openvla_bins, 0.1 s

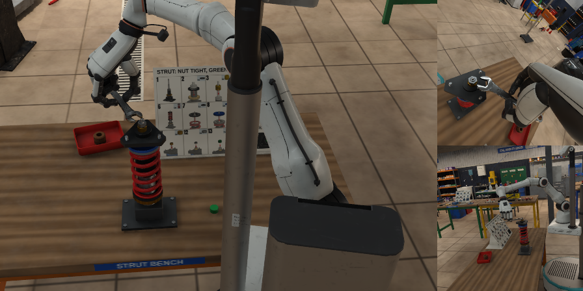R -267 -115 1450, 8 76 65, -85 39 -35, 4, tips 25 47 155, 26 82 156, 9 62 96, -14 59 84, -30 57 77. Base. Camera 1861, 2 -78 -63

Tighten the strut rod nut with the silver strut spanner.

128 128 128 128 128 128 0 128 128 128 128 128 128 128 128 128 128 128 128 128 128 128 128 128 128
